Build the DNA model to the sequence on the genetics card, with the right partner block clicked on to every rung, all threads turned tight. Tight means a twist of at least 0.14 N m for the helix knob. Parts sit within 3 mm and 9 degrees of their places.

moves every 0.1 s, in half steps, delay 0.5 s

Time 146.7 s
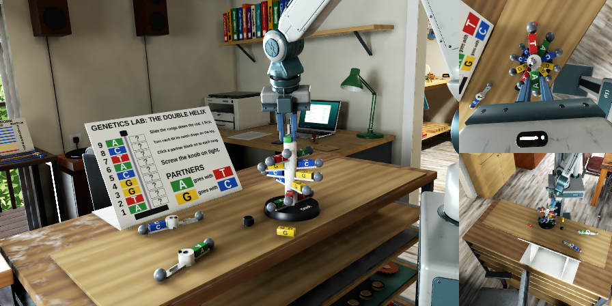C512 R534549491507596527597500476017e572448412

R500508500
hold
hold
R500500500500500500500
hold
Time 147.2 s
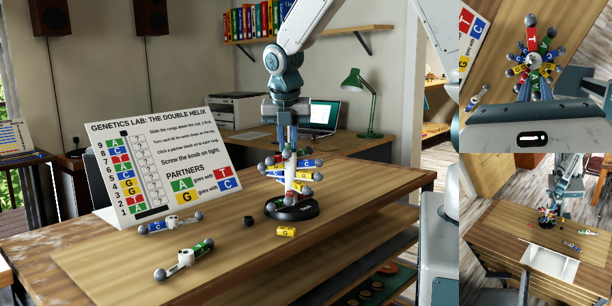C512 R534555491507596528597500476017e569450412

hold
hold
R500500500500500500519
hold
hold
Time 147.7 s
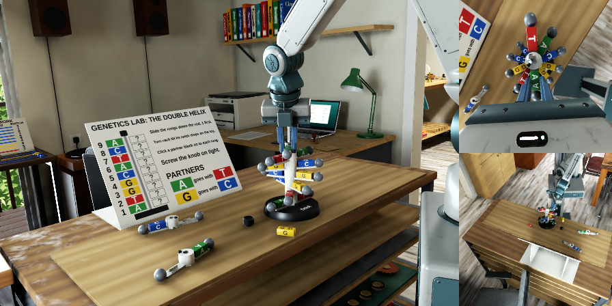C512 R534555491507595529597500476017e569450412

R500500502
R500496498498500500500
R497482492
R492468489498494500500
R478456487500480500500
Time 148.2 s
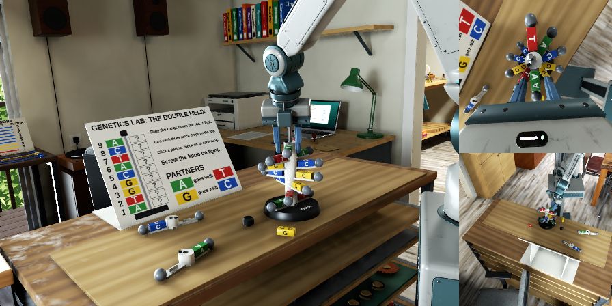C512 R534555491507595529597500476036e569450412

R456460490500462500500
R433484500498436498500
R416516506498416498500
R408540509500406500500
R408554505500404500500
R408562503500404500500
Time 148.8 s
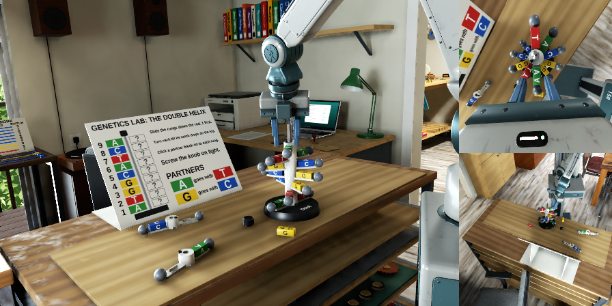C512 R530547489504596529599500486036e575447412

R408568503498404500500
R408568505498404500500
R410568505500406500500
R408568505500406500500
R411566503500408500500
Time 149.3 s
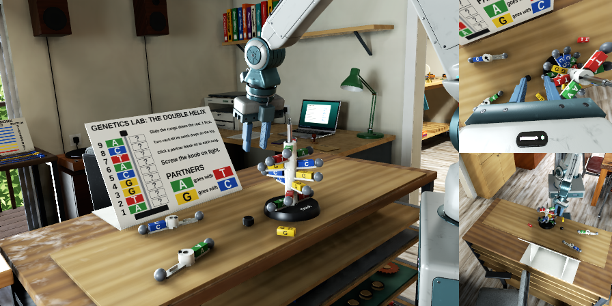C512 R508555490485596522580499560036e568450427

R418562504500414500500e450576574
R430552504500426500500e454574559
R448540502500444500500e466560543
R466528501500462502500e478542529
R480518501500476502500
